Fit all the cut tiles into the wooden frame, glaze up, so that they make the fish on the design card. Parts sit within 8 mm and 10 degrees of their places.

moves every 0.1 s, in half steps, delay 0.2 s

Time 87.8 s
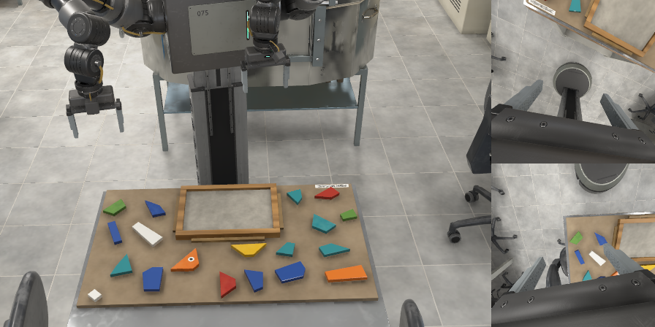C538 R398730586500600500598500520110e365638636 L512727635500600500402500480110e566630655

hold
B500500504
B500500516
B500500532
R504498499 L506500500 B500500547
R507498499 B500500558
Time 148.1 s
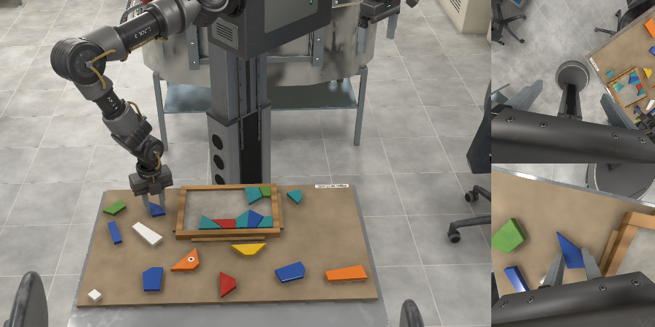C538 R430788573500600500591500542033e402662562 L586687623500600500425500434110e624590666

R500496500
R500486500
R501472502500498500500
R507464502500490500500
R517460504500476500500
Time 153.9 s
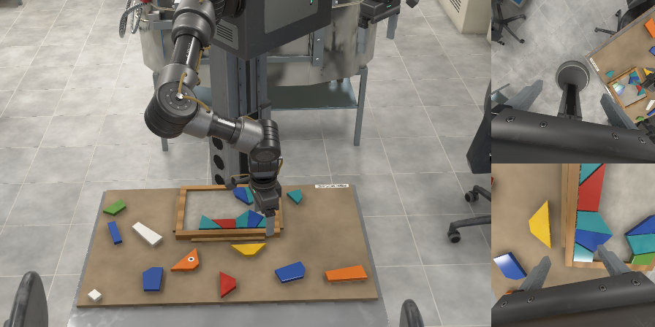C538 R509779546500600501478499598088e457680535 L586687623500600500425500434110e624590667

R541504408499606498500
R543504409499602498500
R536508417500594500500e557510501
R531510430498582501500
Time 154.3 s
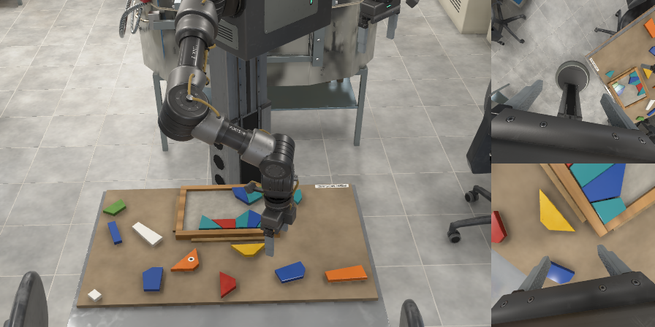C538 R517779527500600500550500587088e464682534 L586687623500600500425500434110e624590667

R523510448498560501500
R515506468497538500500
R505504485499518498500
hold
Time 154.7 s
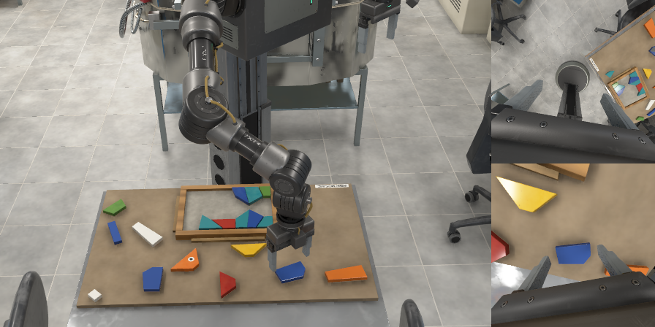C538 R524781512500600501590500544088e476684535 L587687623500600500425500434110e624590666

hold
hold
hold
R500512500
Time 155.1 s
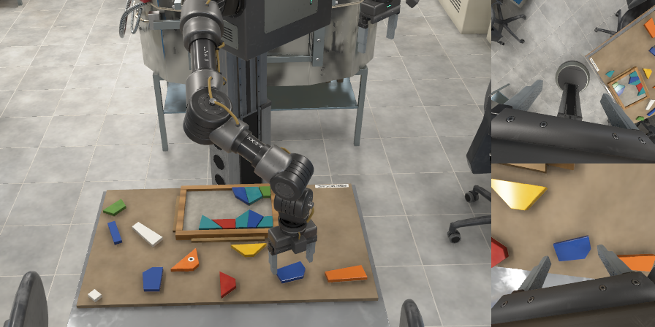C538 R524782510500600500592500539088e476685535 L586687623500600500425500434110e624590666

R500526500500498500500
R498530501
R500524500
R500514500
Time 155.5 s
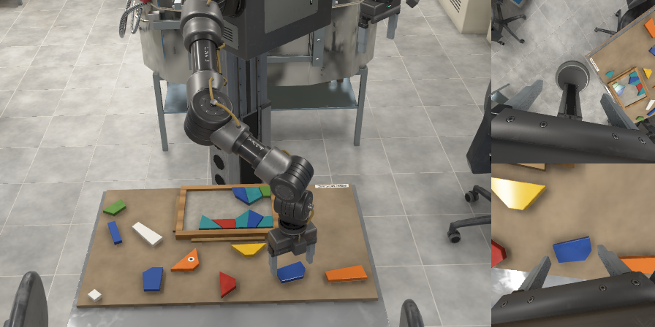C538 R524784510500600500592500540088e477686536 L586687623500600500425500434110e624590666

R501508502500500500460
R501502502500500500460
R500500500498500501460
R500498500498500501460
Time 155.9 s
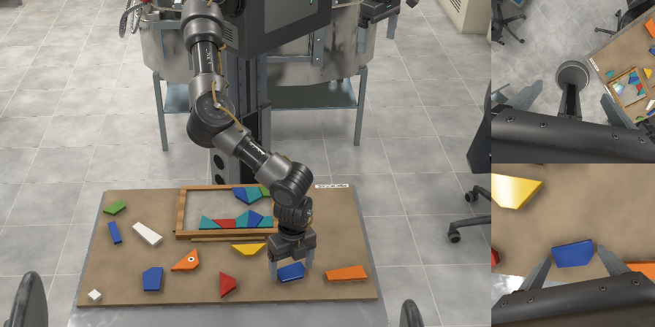C538 R524788510500600500592500540088e478688536 L586687623500600500425500434110e624590666

R500498500500500500490
R500498500500500500490
R500496500500500500490
R500486500
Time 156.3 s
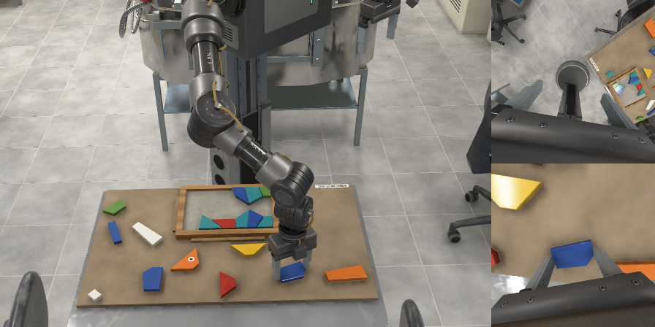C538 R524788511500600500592500540072e478688536 L586687623500600500425500434110e624590666

R498472501500498500500
R488462508500494500500
R476460518500488500500
R451464535500476500500
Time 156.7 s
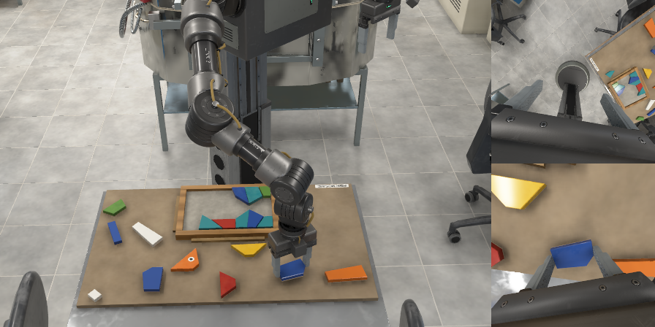C538 R524784511500600500591500541072e477687536 L587687623500600500425500434110e624590666

R427470551500464500500e410470494
R406480566503454500500
R393488575503448500500
R387496581503444500500
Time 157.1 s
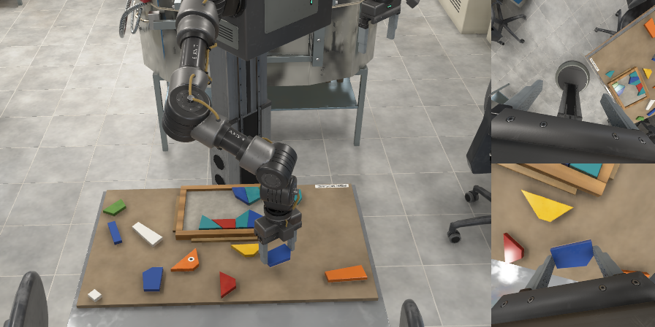C538 R511777520500600499580500560072e459680535 L587687623500600500425500434110e624590667

R386498582500442500500
R388500582500442500500
R387502581500444500500
R387504581501444502500
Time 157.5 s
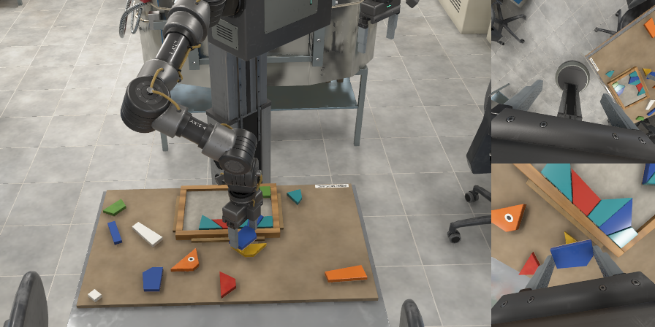C538 R491777534500600499555501584072e442678538 L586687623500600500425500434110e624590667

R390506578501446502500
R399508573501448502500
R414508562502456499500
R439506546502468499500
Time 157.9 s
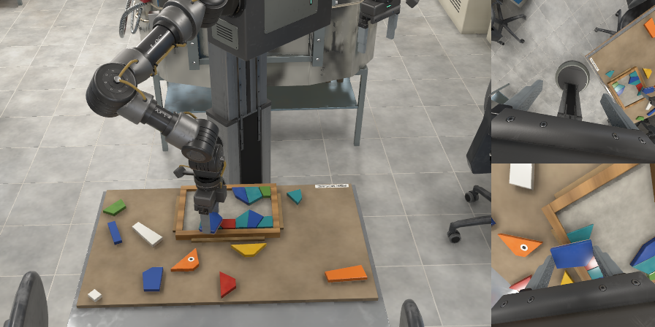C538 R469778549500600500519500598072e422673546 L586687623500600500425500434110e624590667

R460506530500480500500
R482502513500490500500
hold
R500500500
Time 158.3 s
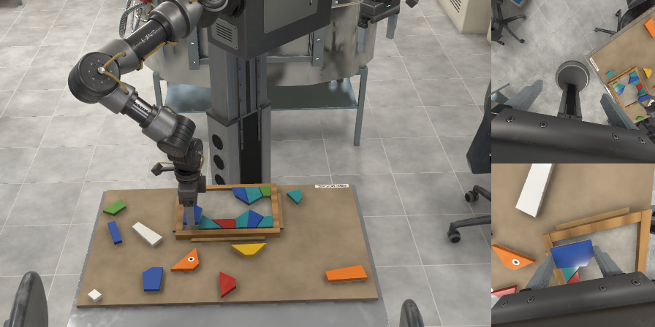C538 R458779558500600500499500600072e411668553 L586687623500600500425500434110e624590667

hold
hold
R500504500
R501510502500502500500
R501514502
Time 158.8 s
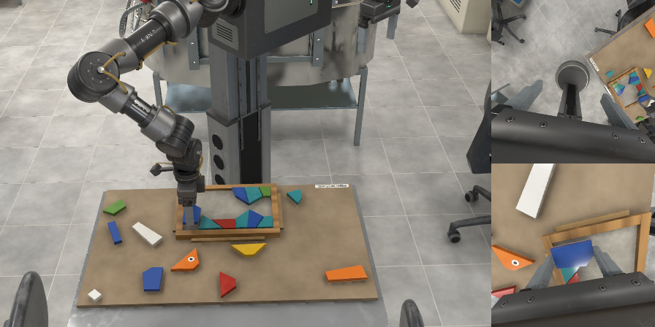C538 R458779558500600500499500600072e411668553 L586687623500600500425500434110e624590667

R500516500
R499518498
R497518497
R499512498
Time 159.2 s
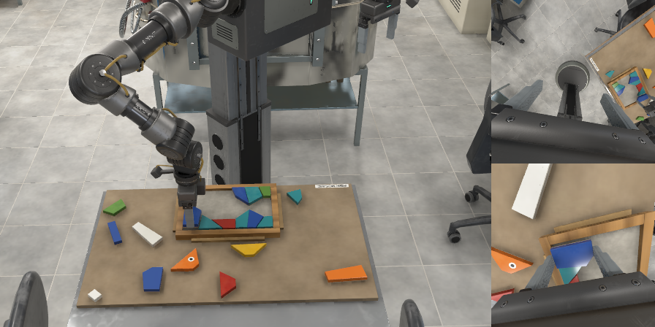C538 R458782558500600500499500600072e412670553 L586687623500600500425500434110e624590667

R500506497500500500514
R502502499500500500508
hold
hold
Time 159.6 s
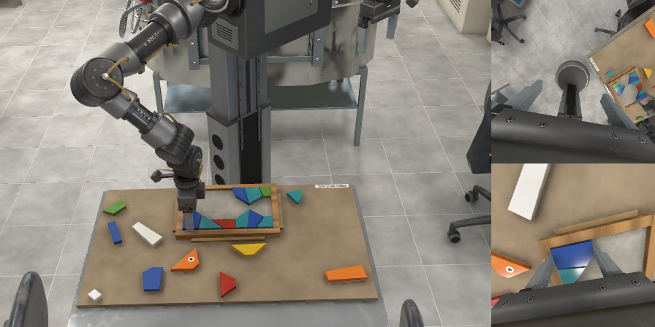C538 R457785557500600500499500600073e413671553 L586687623500600500425500434110e624590667

hold
hold
R498498501
R500490500
R498480501
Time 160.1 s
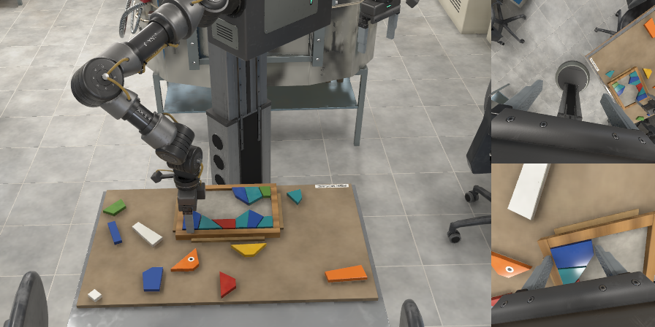C538 R458785557500600500499500600080e413671553 L586687623500600500425500434110e624590667

R490478504500496500500
R475482508500490500471
R451486517500478500500
R426490525500470500500
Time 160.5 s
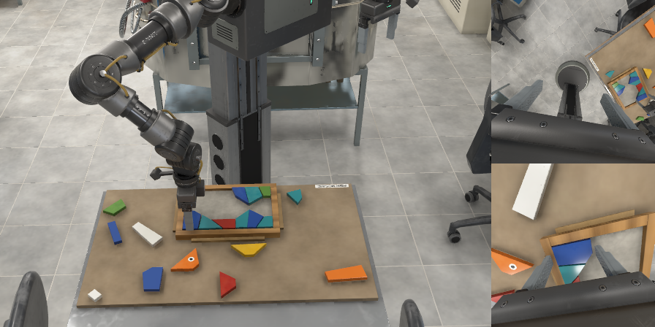C538 R457782557500600500499500600080e411669553 L586687623500600500425500434110e624590667

R405492531500460500500
R393496536500456500500
R389498537500454500500
R389500537500452500500e463452540
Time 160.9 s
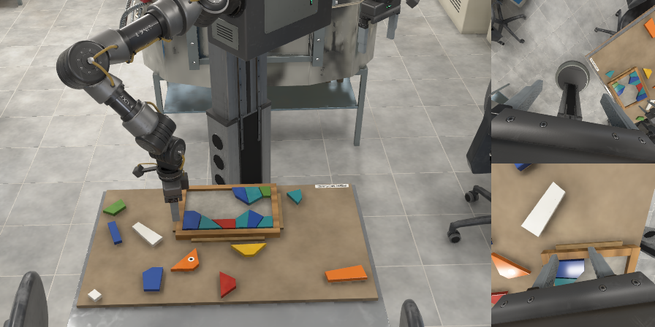C538 R444780562500600500479500598051e403661559 L586687623500600500425500434110e624590667

R387502535500452500500e469460538
R389504534500452500500
R397506532500456500500
R410508531500462500500
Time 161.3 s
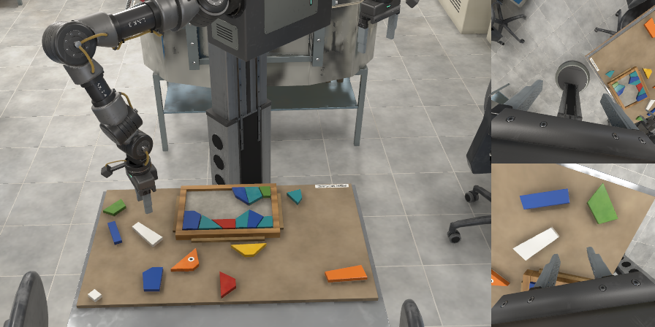C538 R422780569500600500449500586051e396652567 L586687623500600500425500434110e624590667

R436508521499474498500
R458504513500482500500
R483502505
hold
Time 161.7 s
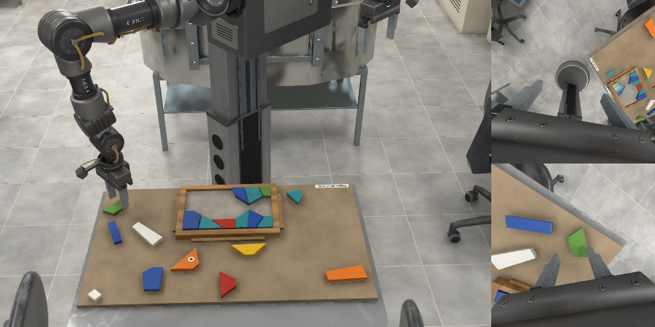C538 R404781575500600500429500570051e395649570 L586687623500600500425500434110e624590667

hold
hold
hold
R500514500
R503526500
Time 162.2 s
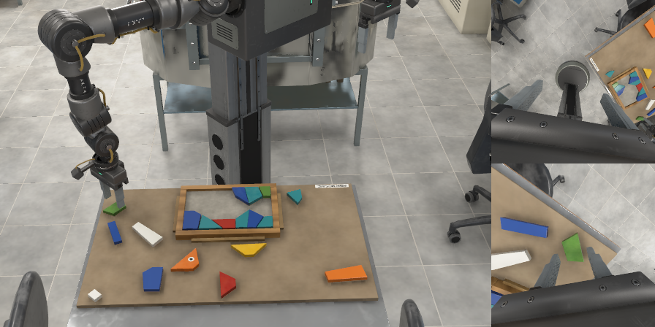C538 R401782575500600500426500567051e395649570 L586687623500600500425500434110e624590667

R503530500
R500524500
R498516501
R500508500500500500460
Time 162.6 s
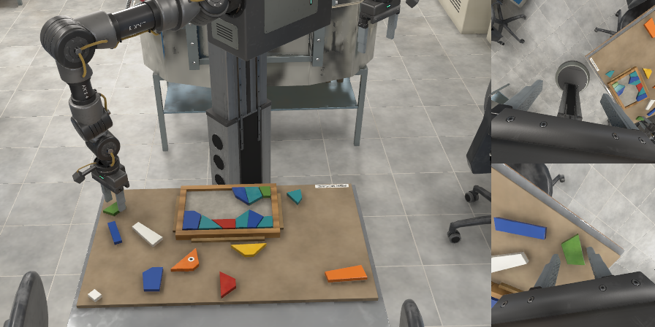C538 R402786575500600500426500568051e396653567 L586687623500600500425500434110e624590667

R501502502499500498460
R500498500499500498460
R500498500500500500460
R500500500500500500465
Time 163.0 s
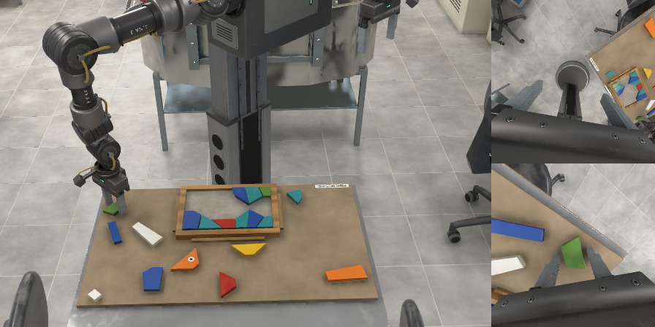C538 R402788575500600500426500568049e397656566 L586687623500600500425500434110e624590667

hold
R498496501
R500486500
R503472500500498500500
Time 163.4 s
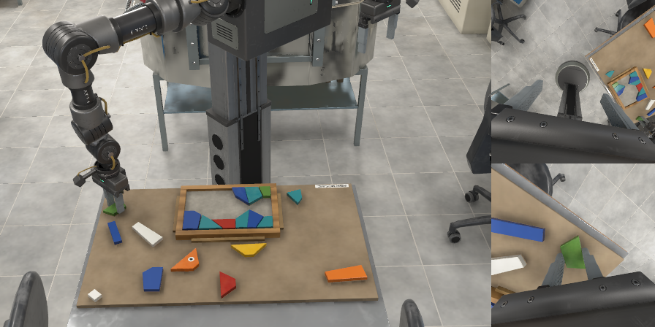C538 R402788575501600500426500568034e397656566 L586687623500600500425500434110e624590667

R514464504500490500500
R528460505498476501500
R558464508500452500500
R583470512500430500500
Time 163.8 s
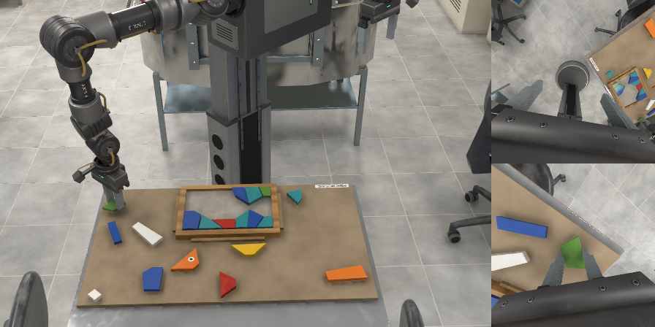C538 R402783575500600500425500566034e396651568 L586687623500600500425500434110e624590667

R608480517500410500500
R622488518500396500500
R628496518500390500500
R631498518500388500500
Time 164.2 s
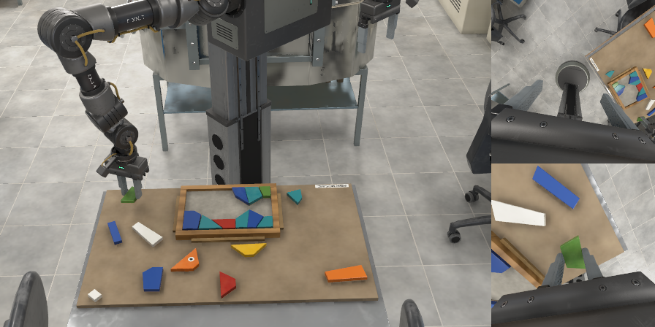C538 R417777578500600500404500527034e395648569 L586687623500600500425500434110e624590667

R632500520500390500500
R632502520500388500500
R629504520501388502500
R628506518501392502500e614610429
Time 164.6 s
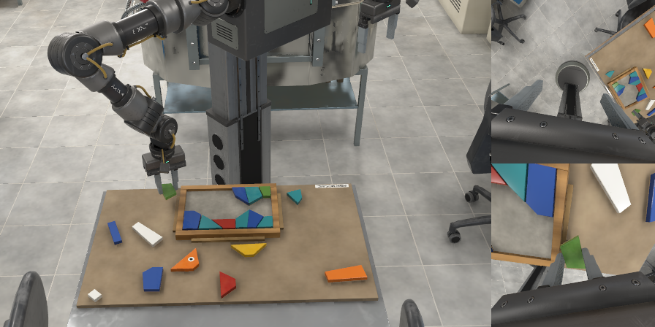C538 R443777581500600500412500452034e402661561 L586687623500600500425500434110e624590667

R618508516500400500500e633600433
R601510512500414500500
R570508510498438501500
R546506507498460501500
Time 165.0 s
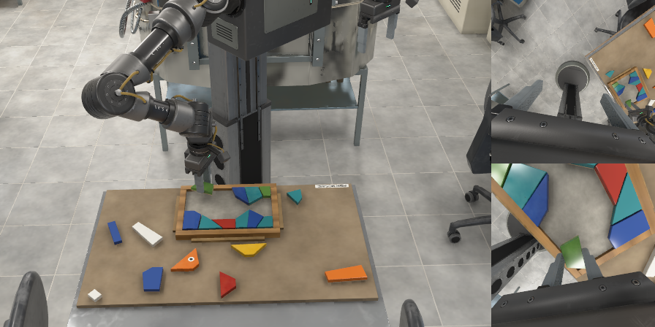C538 R468778585501600500468500405034e422681549 L586687623500600500425500434110e624590667

R521504506500480500500
hold
hold
hold
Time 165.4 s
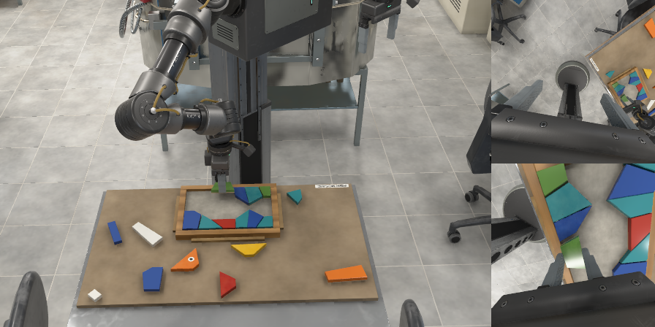C538 R479779586500600500500500400034e437689544 L587687623500600500425500434110e624590667

hold
R500504503
R497510503
R498516501
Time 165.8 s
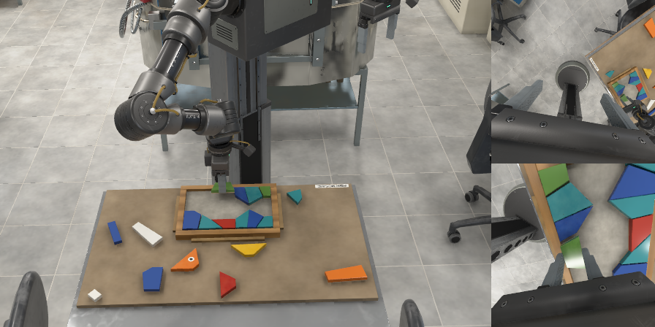C538 R479779586501600500500500400034e437689544 L586687623500600500425500434110e624590667

R497518500
R501518502
R503516503
R504512505
